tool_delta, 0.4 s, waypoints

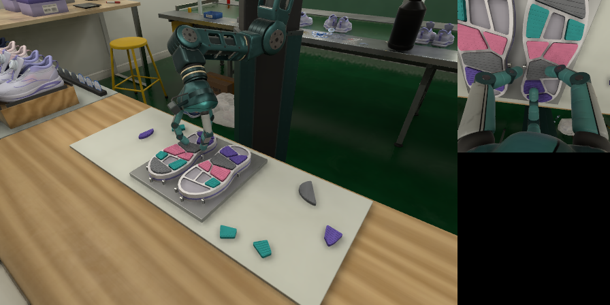R -88 413 624, -6 99 -10, -52 5 85, 44, tips 0 -30 153, 27 16 153, -25 15 151. Base. Camera 1300, -1 59 81, 100 1 0

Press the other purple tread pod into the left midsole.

R497478492500498500489t500506499i492495498m505497500 B500500500
